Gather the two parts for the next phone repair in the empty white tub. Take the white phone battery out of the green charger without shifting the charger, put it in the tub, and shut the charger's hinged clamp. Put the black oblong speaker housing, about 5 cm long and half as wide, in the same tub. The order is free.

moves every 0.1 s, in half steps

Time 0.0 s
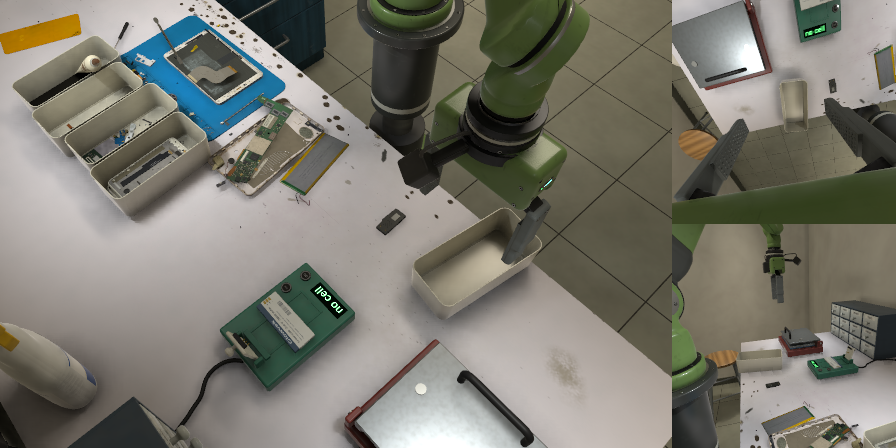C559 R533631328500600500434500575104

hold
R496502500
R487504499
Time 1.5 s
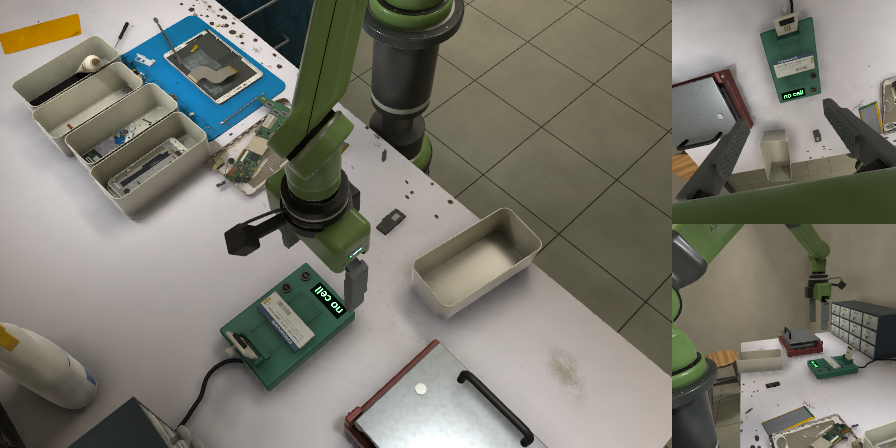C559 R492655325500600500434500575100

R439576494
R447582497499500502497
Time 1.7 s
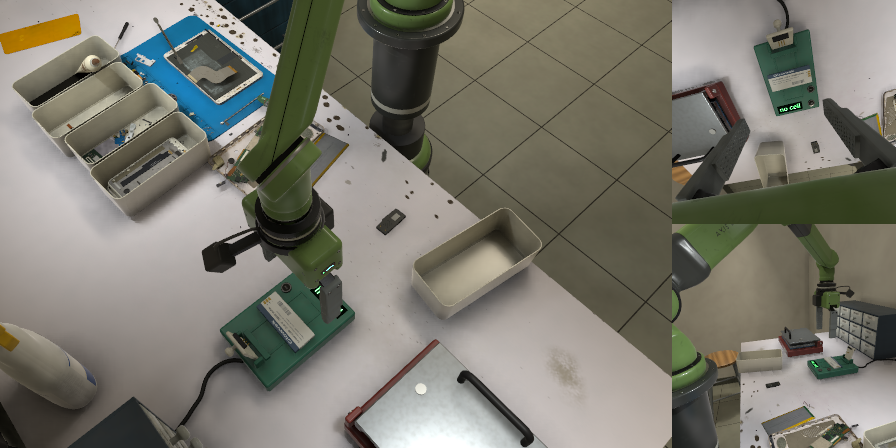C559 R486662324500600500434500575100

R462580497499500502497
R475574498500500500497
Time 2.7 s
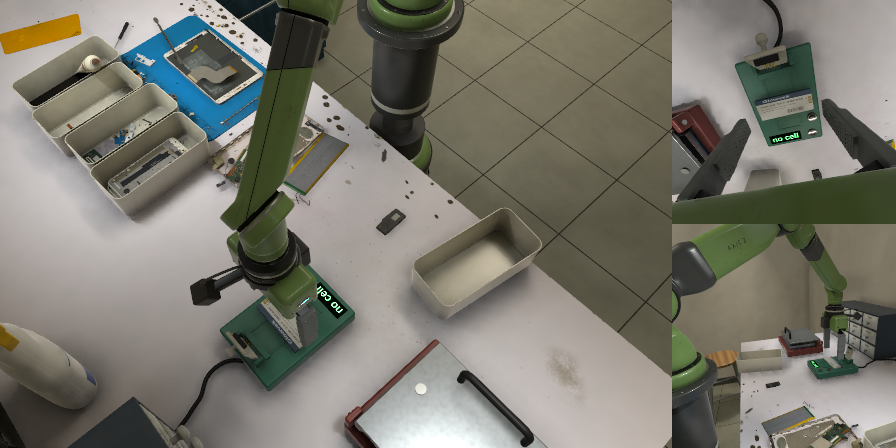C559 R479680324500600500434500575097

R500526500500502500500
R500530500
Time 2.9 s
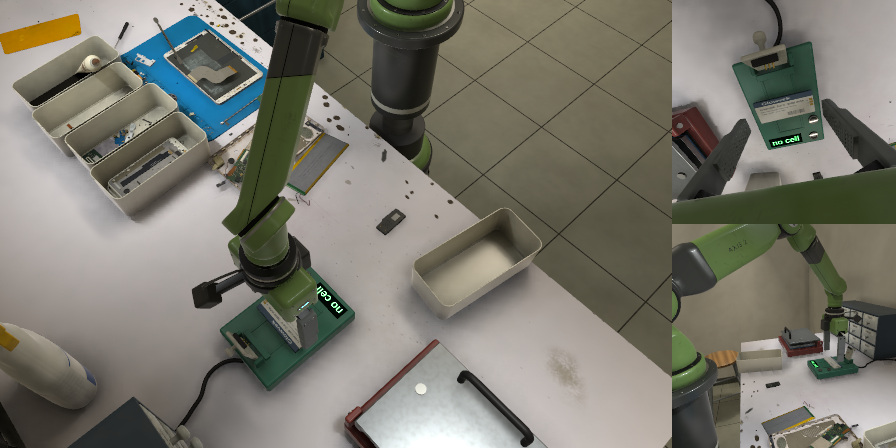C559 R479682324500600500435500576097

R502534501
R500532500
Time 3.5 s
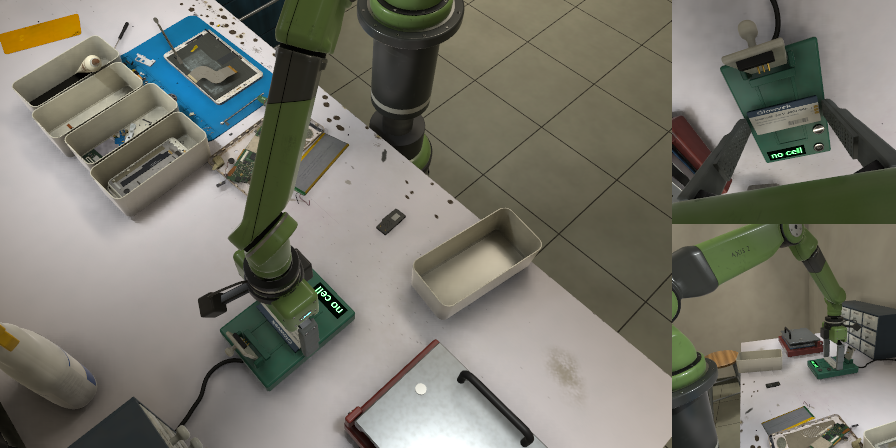C559 R480689324500600500435500576097

hold
R500502500
R500506500
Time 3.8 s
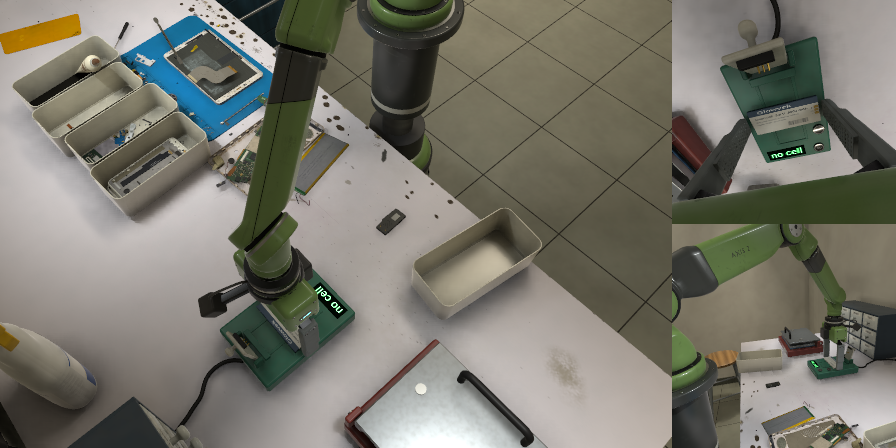C559 R480689324500600500435500576097

R500508500
R500506500500500500491
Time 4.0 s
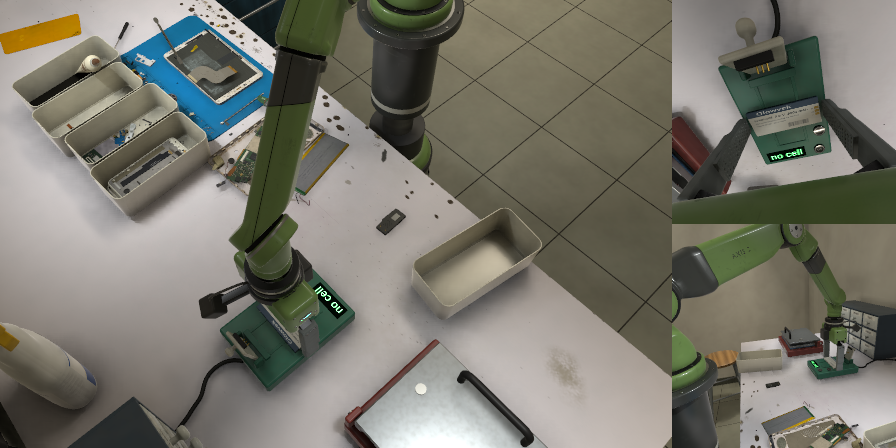C559 R480690324500600500435500576097

R500504500
hold
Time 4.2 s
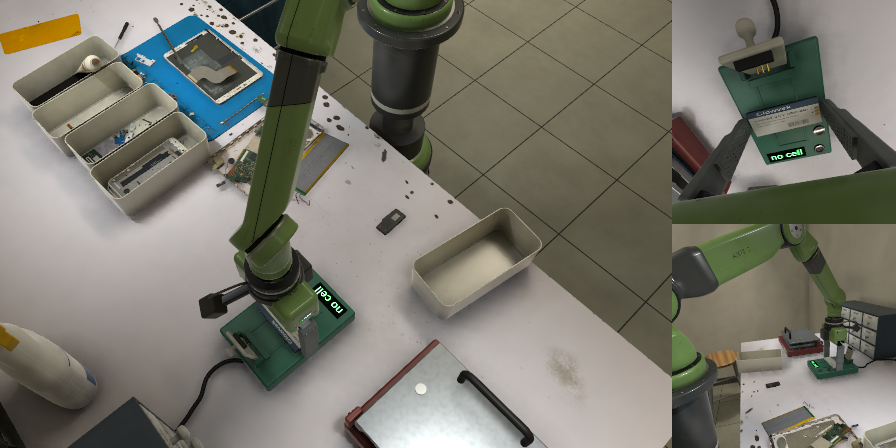C559 R480690324500600500435500576091

R500504500500500500485
hold
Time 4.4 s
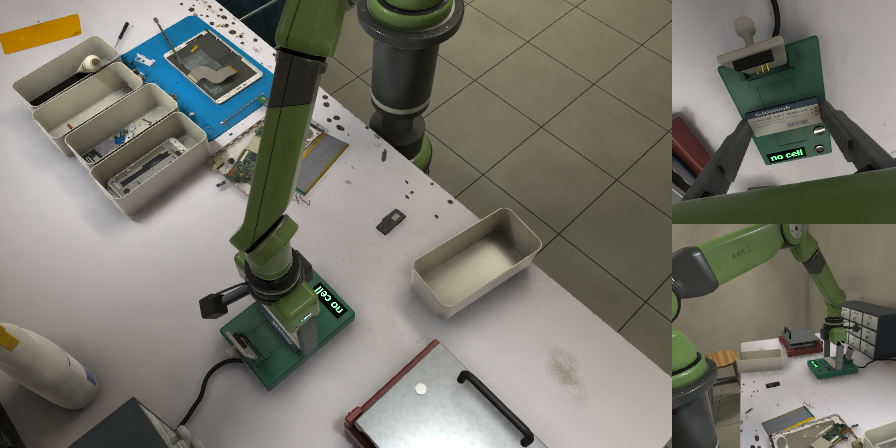C559 R480690324500600500435500576088

hold
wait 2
R500502500500500500504
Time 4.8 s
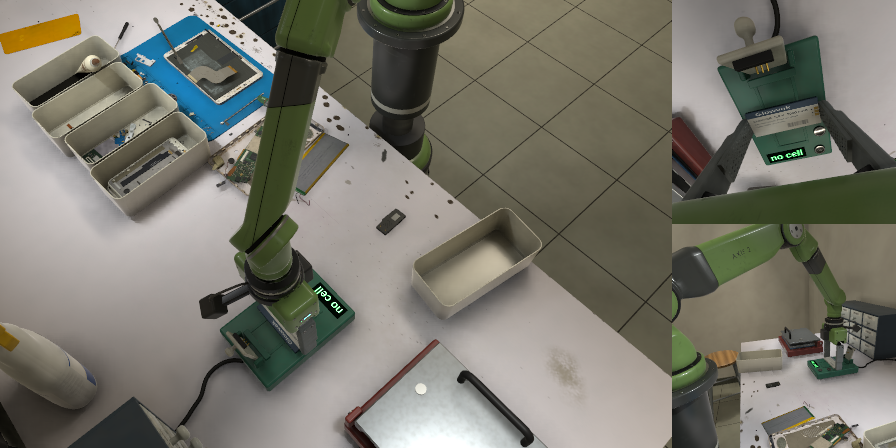C559 R480690324500600500435500576087

hold
hold
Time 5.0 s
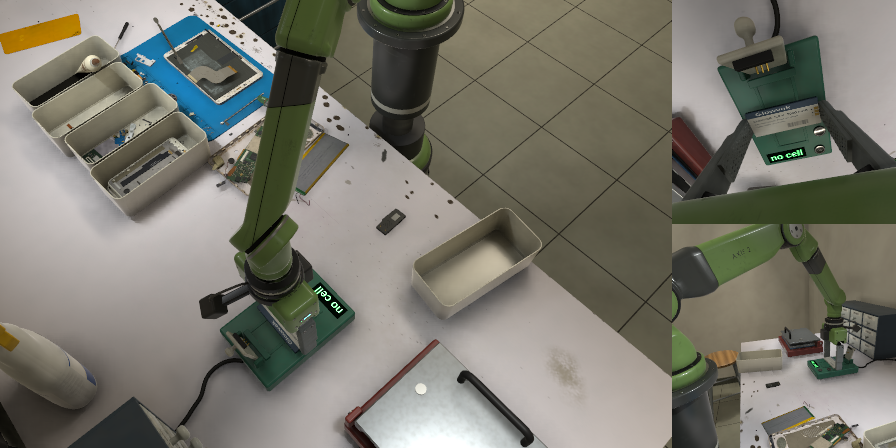C559 R480690324500600500435500576087

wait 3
R500498500
R500492500
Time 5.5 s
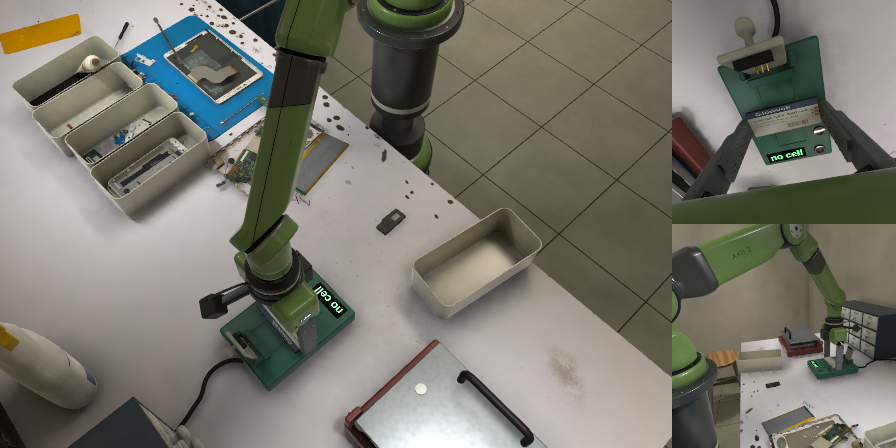C559 R480690324500600500435500576087

R500482500
R502472501500498500500
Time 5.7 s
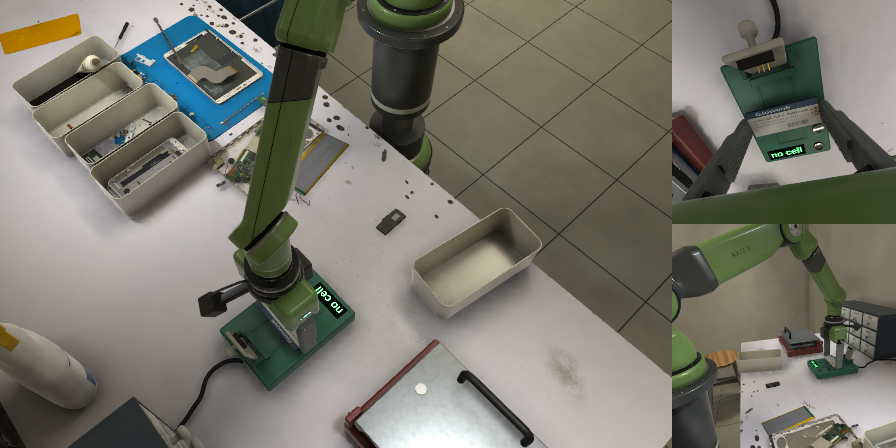C559 R480688324500600500435500576087

R505460503500494500500
R509450504500486500500
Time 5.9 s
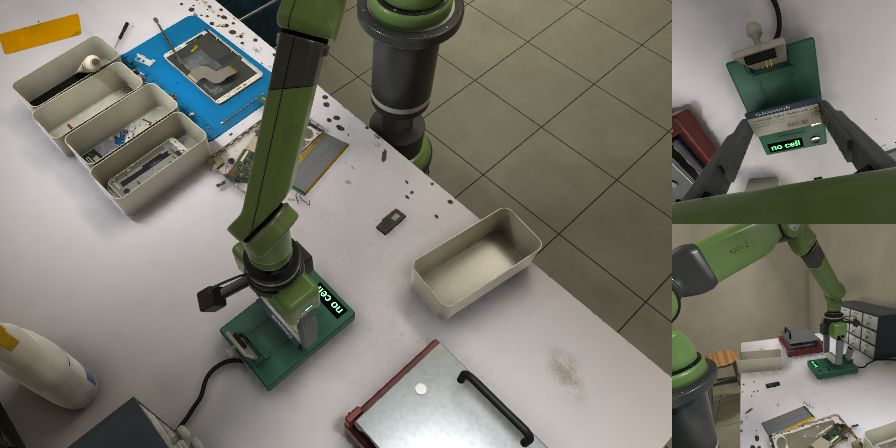C559 R480684324500600500434500575087

R522446507500476500500
R534446510500466500500
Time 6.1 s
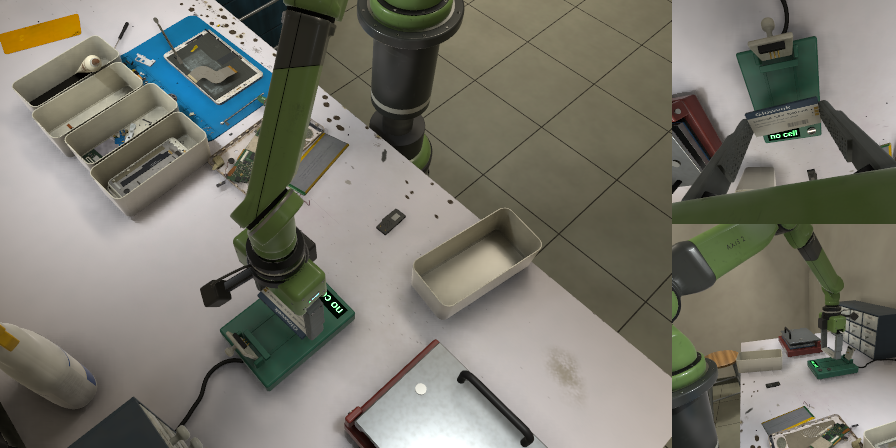C559 R483678325500600500427500568087

R548452514500462500500
R557460518500460500500
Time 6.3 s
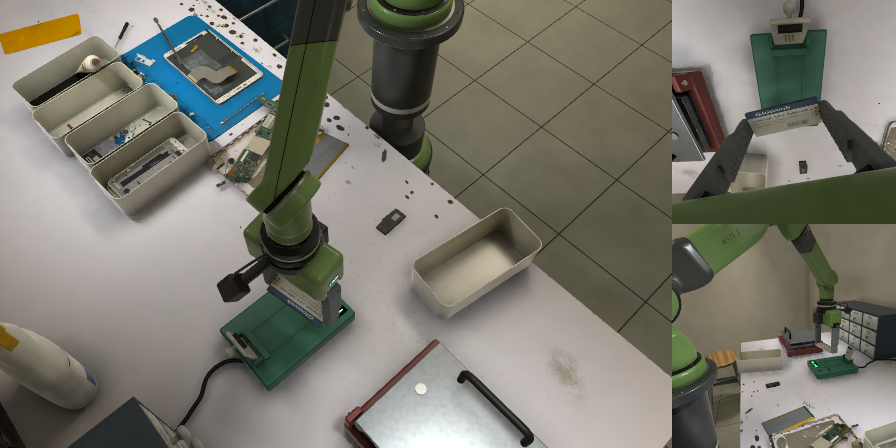C559 R487674326500600499419500558087

R564472520502460501500
R568480520502458501500
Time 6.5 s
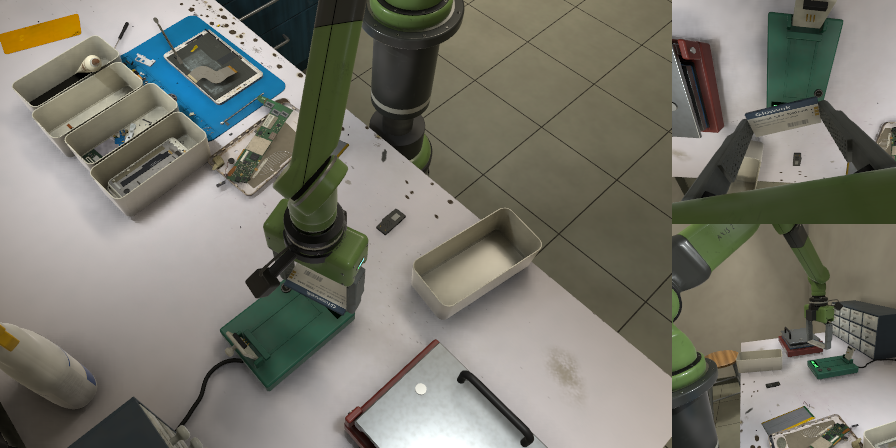C559 R494671328499600500411500546087

R570486521501458498500
R571490522501460498500
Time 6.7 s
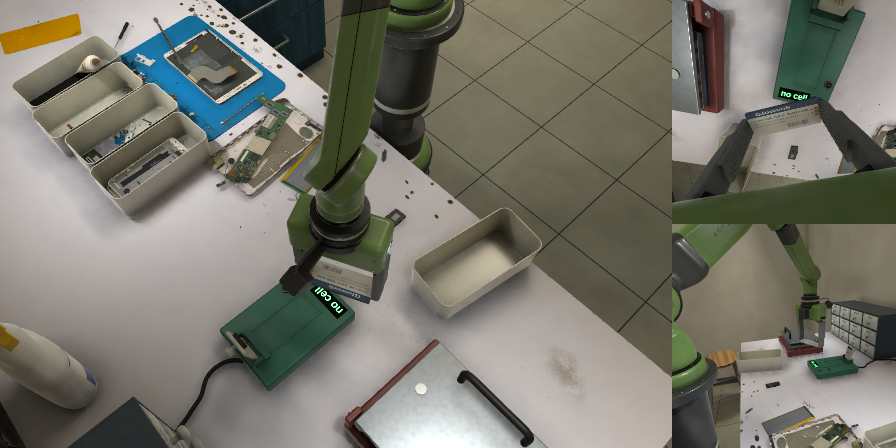C559 R501670330500600500406500533087

R570494521500460500500
R571496522500460500500
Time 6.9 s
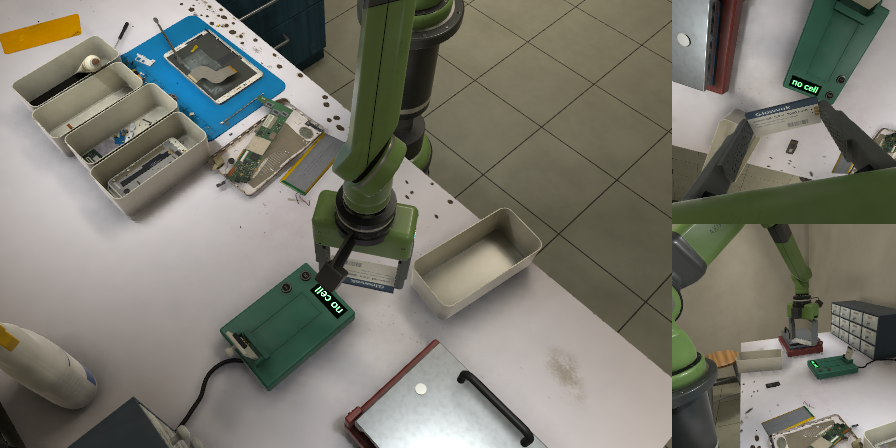C559 R507669332499600500402499520087

R570498521501458498500
R569502523501458498500
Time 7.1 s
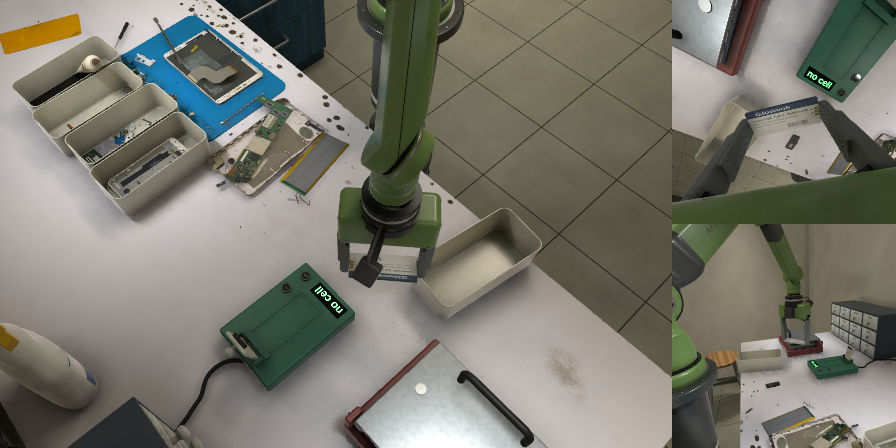C559 R514669335500600500400500506087

R571504522500458500500
R571506522500460500500
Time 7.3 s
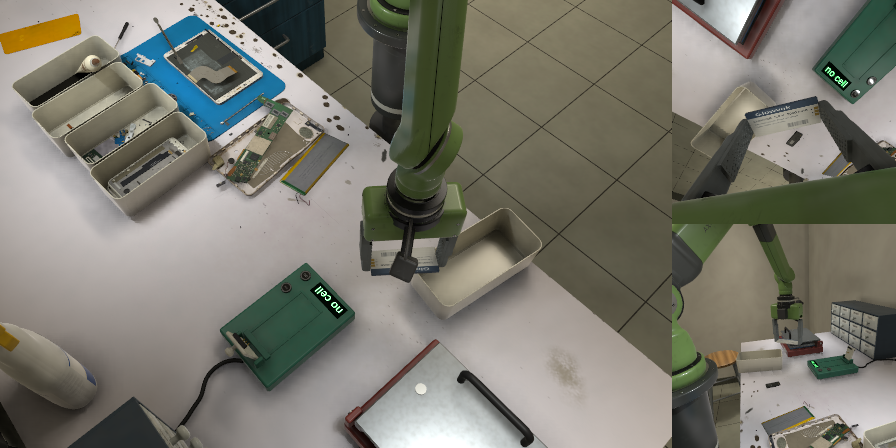C559 R521670337500600500400499491087

R572508520500460500500
R571510519501460498500
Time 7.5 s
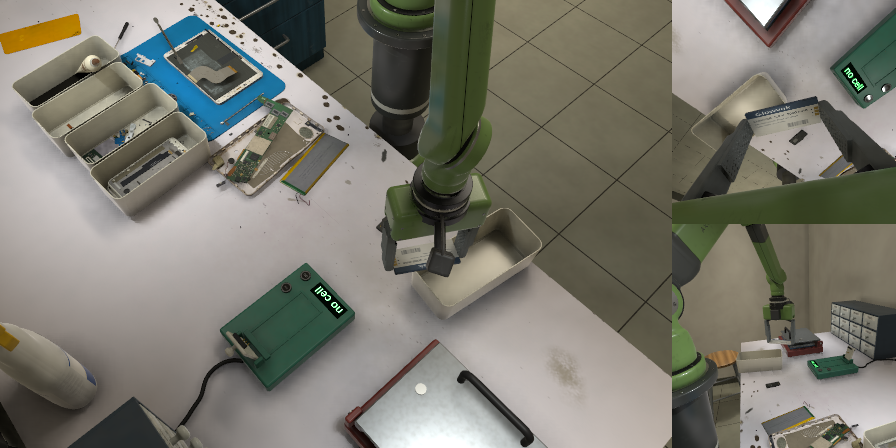C559 R526670338499600500402499481087

R570514521501460498500
R566518519501462498500
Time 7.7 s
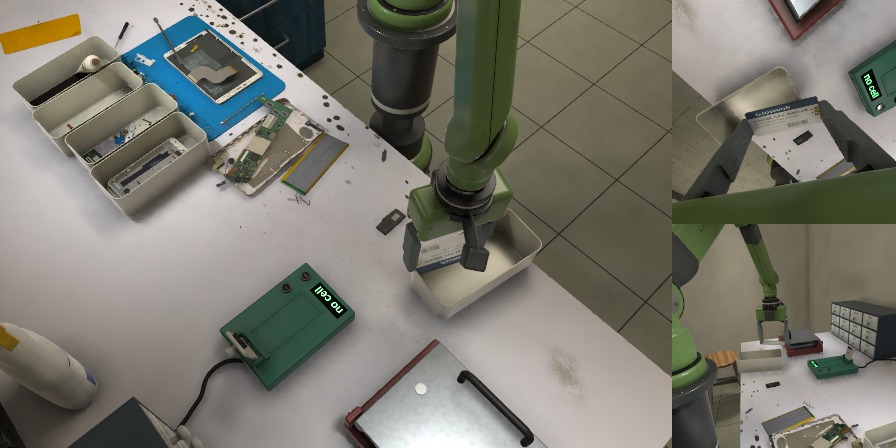C559 R535672341500600500406500465087

R559522519500464500500
R548524514498470499500
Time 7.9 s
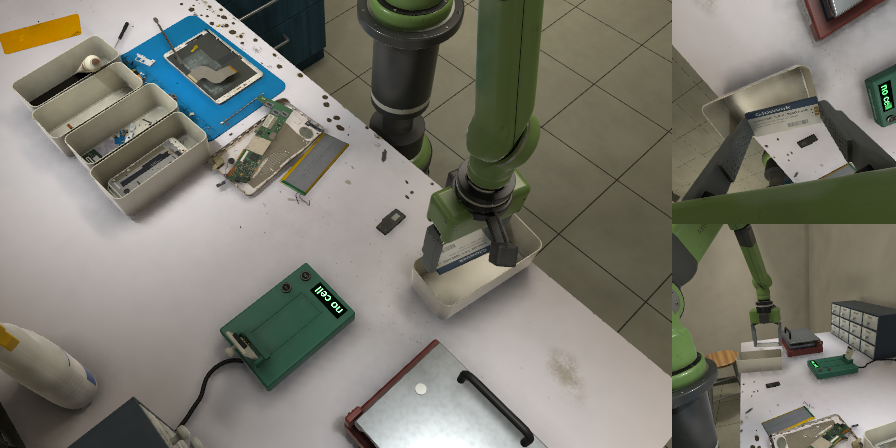C559 R541674342500600500411500454087

R536526511498478499500
R523524508501486498500
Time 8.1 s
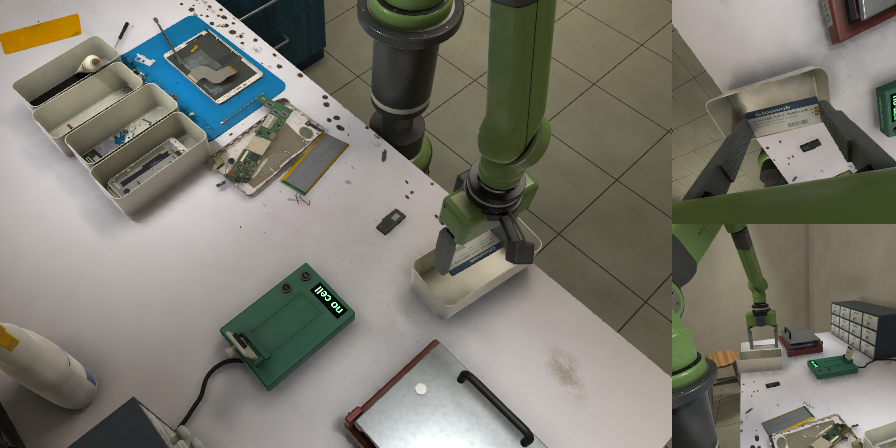C559 R544677343500600500415500448087

R514518504
R506512502500498500500
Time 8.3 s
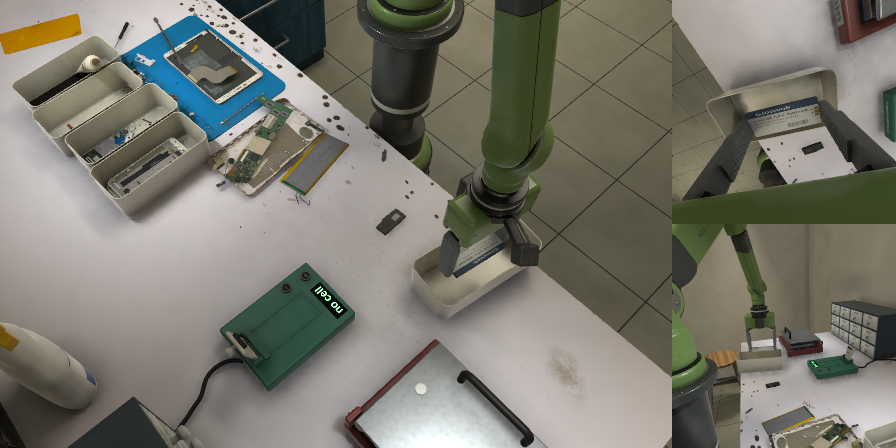C559 R545678344500600501416500446087

hold
R500504500
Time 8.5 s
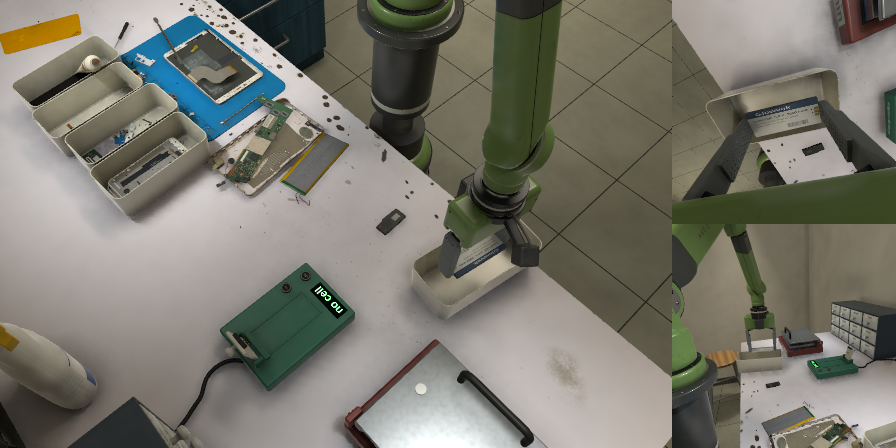C559 R545679344500600500416500446087

hold
hold
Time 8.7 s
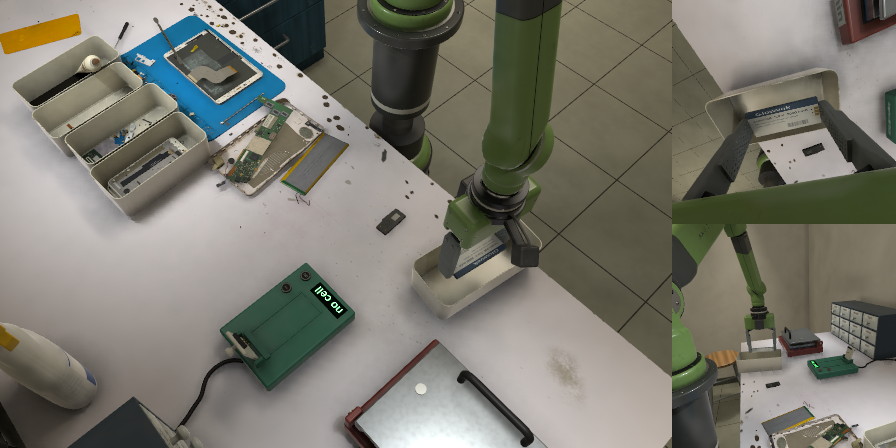C559 R545679344500600500415500447087

hold
R500504500
R499512502
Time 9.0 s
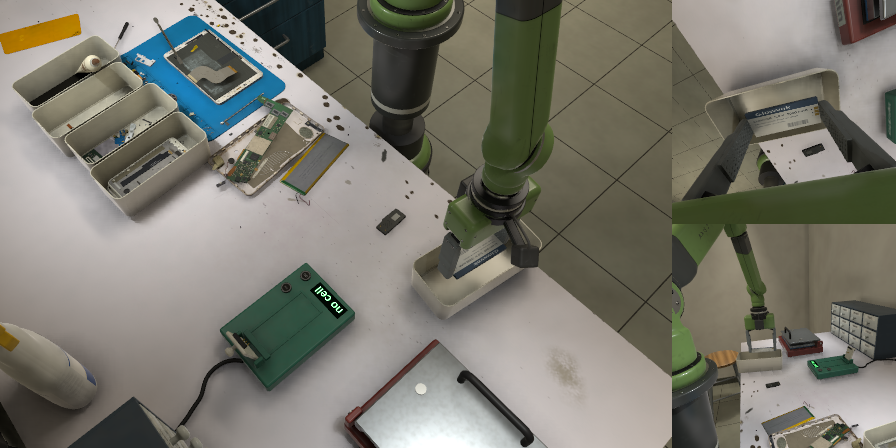C559 R545680344500600500416500447087

R499522502
R499530502
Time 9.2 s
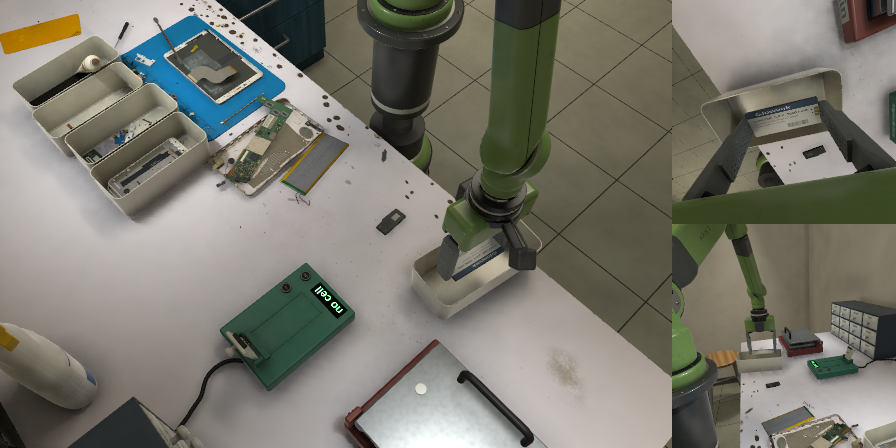C559 R545682344500600500416500446087

R500536500
R500540500
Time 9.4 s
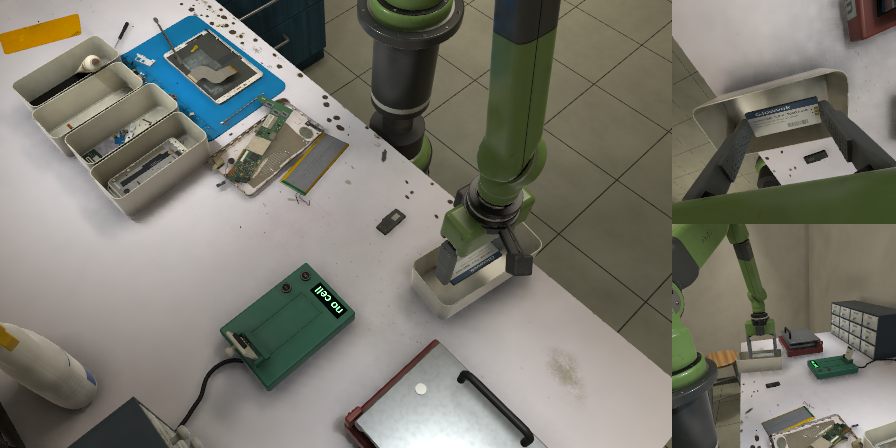C559 R545686344500600500415500447087

R499538497
R499538497
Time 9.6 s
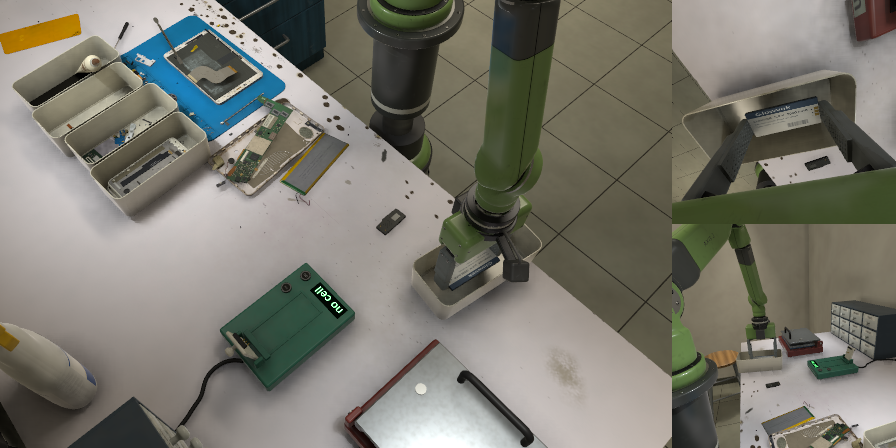C559 R545690344500600500415500447087

R500538500
R500538500
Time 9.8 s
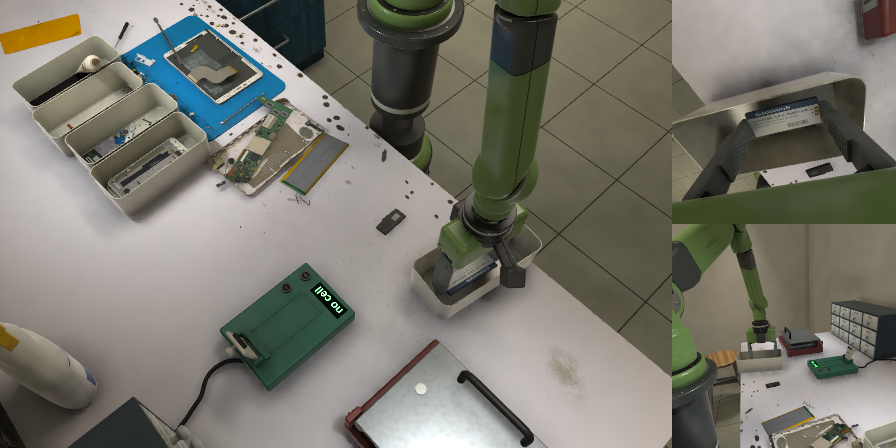C559 R545693344500600500415500447087

R500530500
R500520500
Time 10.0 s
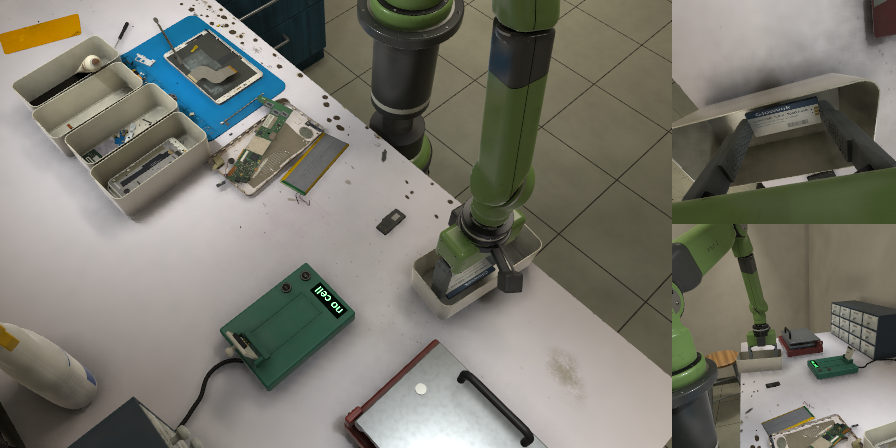C559 R545696344500600500416500447087

hold
hold
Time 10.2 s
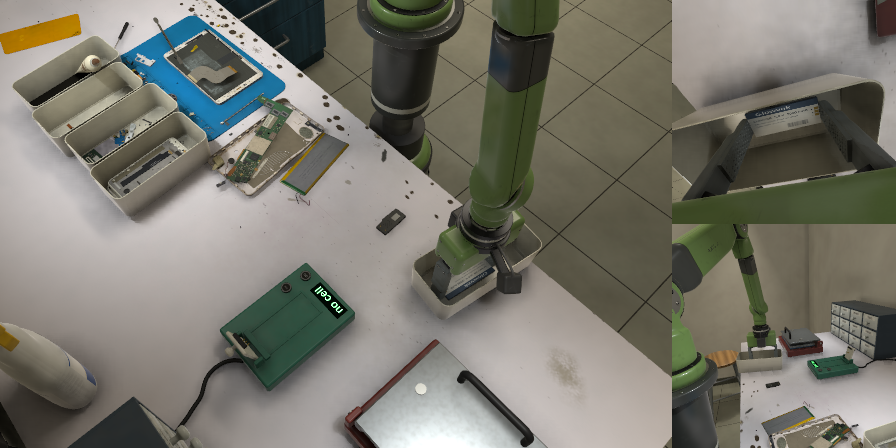C559 R545697344500600500415500447087

R500500500
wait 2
R500500500500500500514
R500500500500500500505
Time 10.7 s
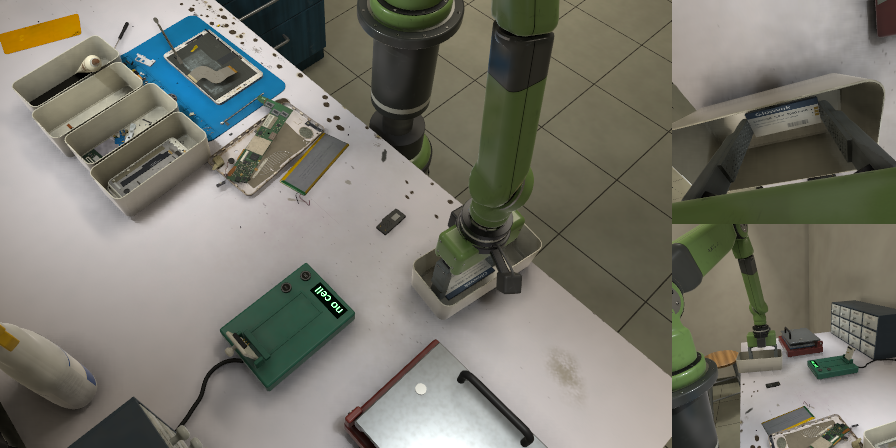C559 R545697344500600500415500447087

hold
hold
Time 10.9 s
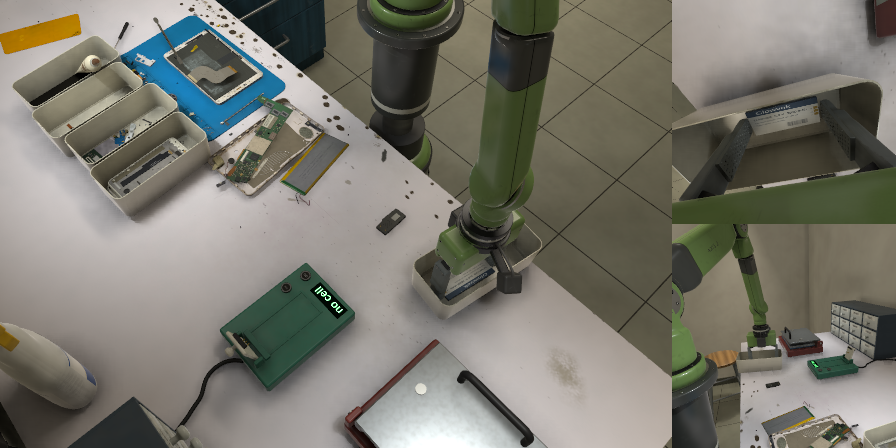C559 R545697344500600500415500447092

R500502500500500500503
R500500500
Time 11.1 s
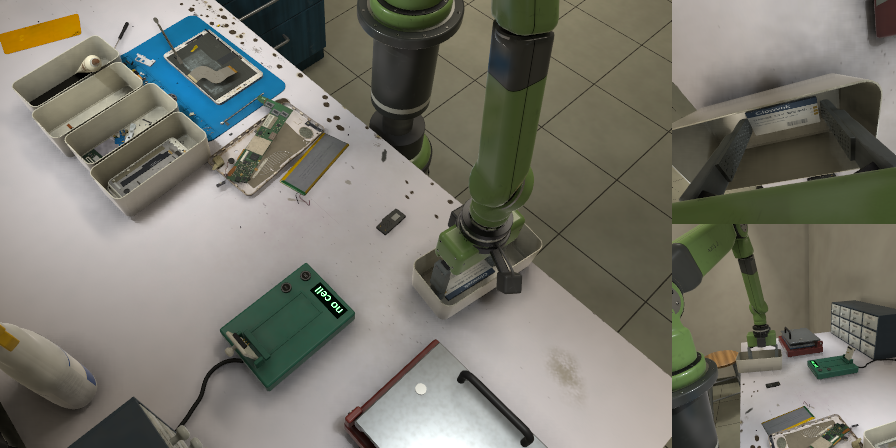C559 R545697344500600500415500447093

hold
hold
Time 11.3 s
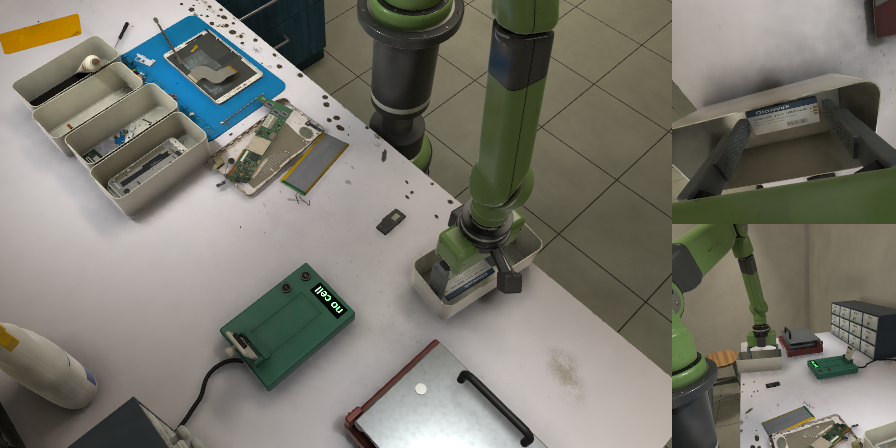C559 R545696344500600500415500447097

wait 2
R500498500
R500494500
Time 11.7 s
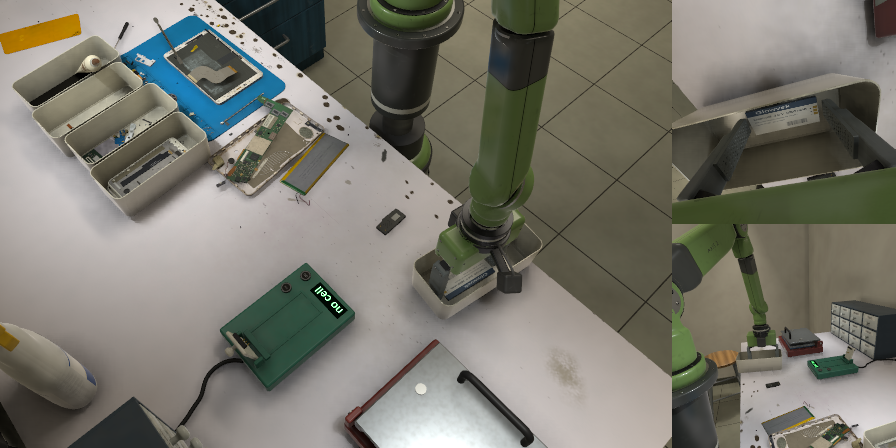C559 R545696344500600500415500447097

R500486500
R500478500
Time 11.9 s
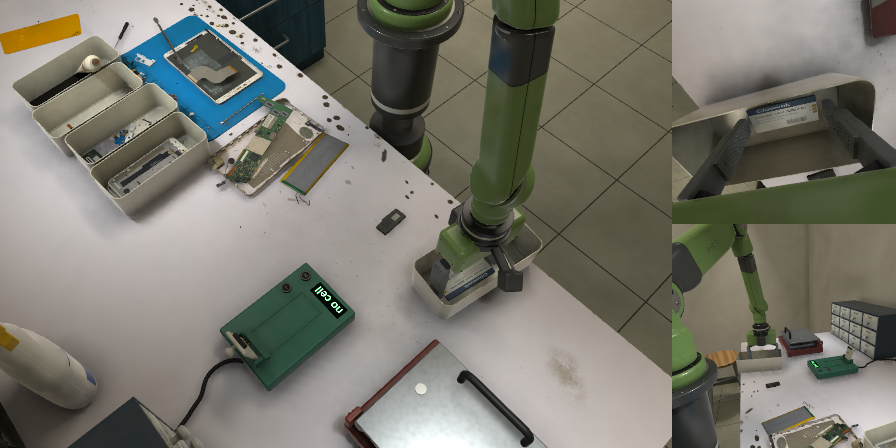C559 R545695344500600500415500447097

R502470501
R502464501
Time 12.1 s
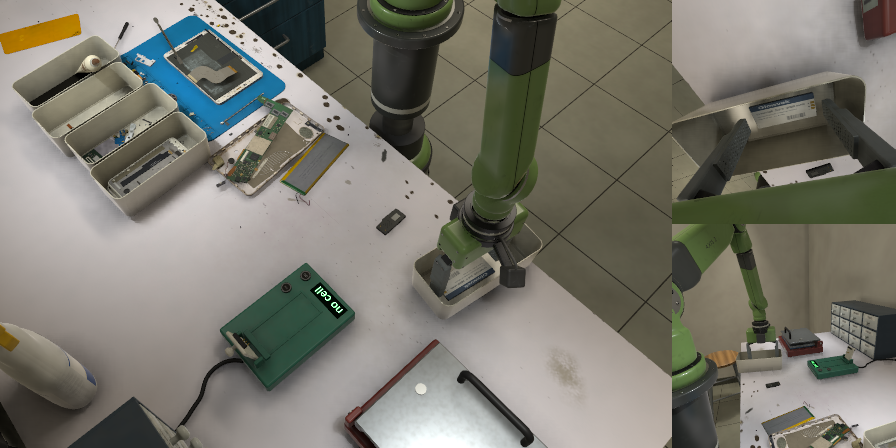C559 R545693344500600500415500447097

R502460501
R499456502
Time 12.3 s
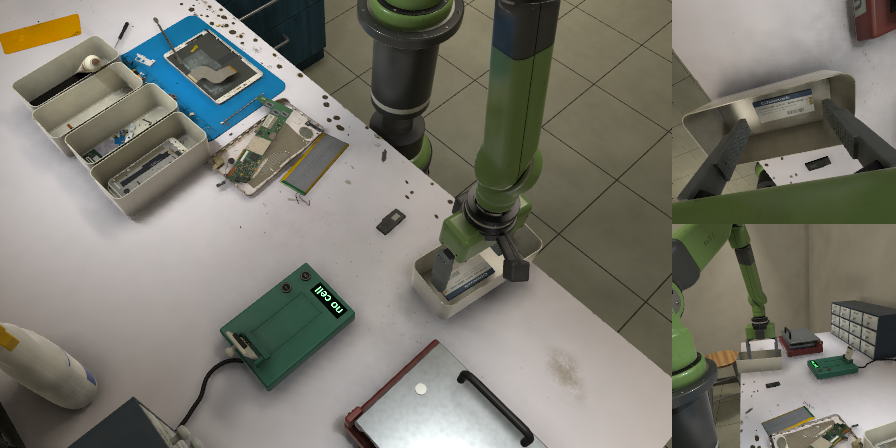C559 R545688344500600500415500447097

R499456502
R496458502500504500491
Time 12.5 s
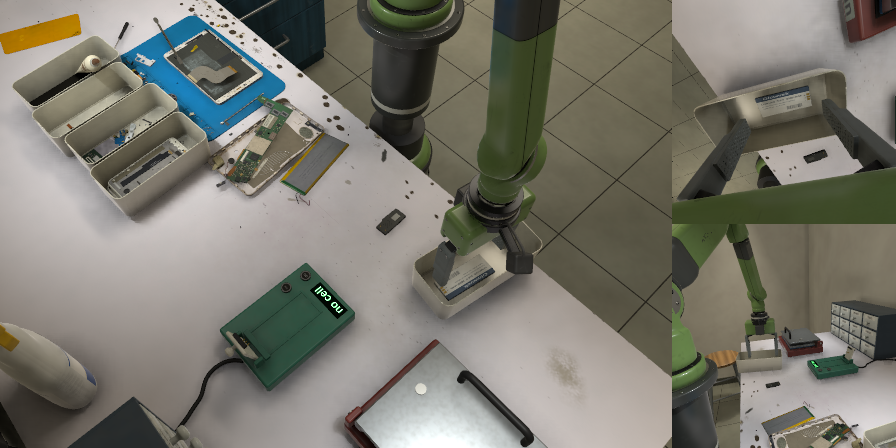C559 R545683344500600500415500447097

R491460506500518500500
R485462512500532500483
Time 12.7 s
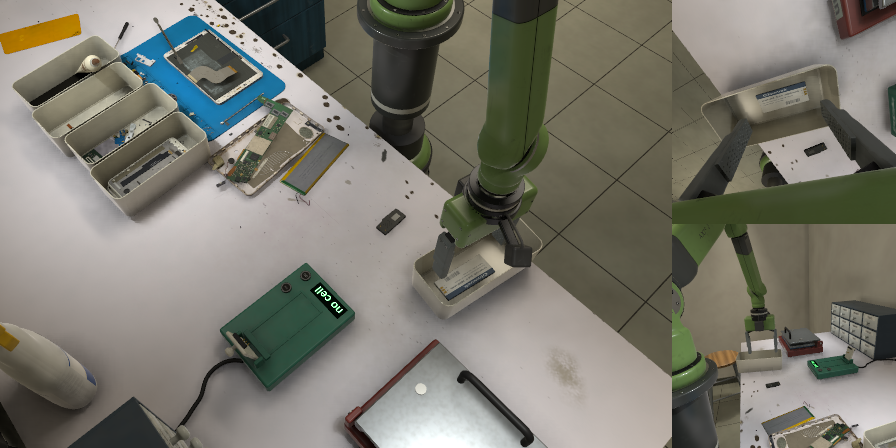C559 R544680345500600500413500450093

R478470519500540500500
R472480525500542500490
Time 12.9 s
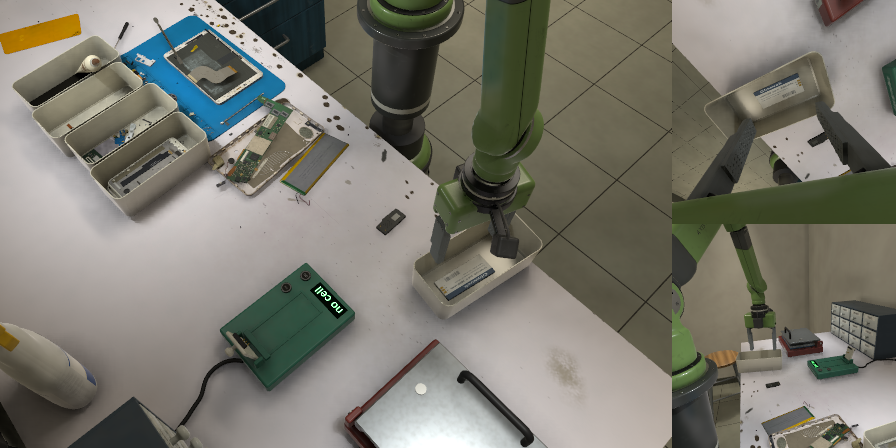C559 R542677347500600500406500465078

R469490530502542501500
R469498530502542501490
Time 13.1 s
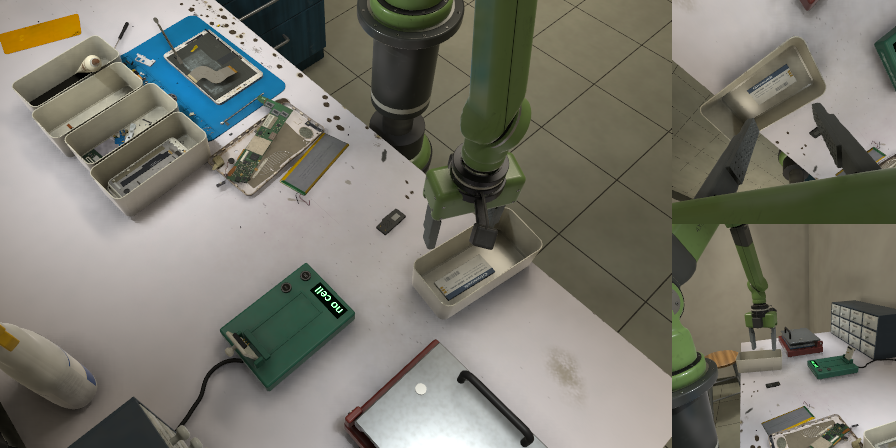C559 R539676350500600500402500479069

R467504529500542500500
R467504529500542500490
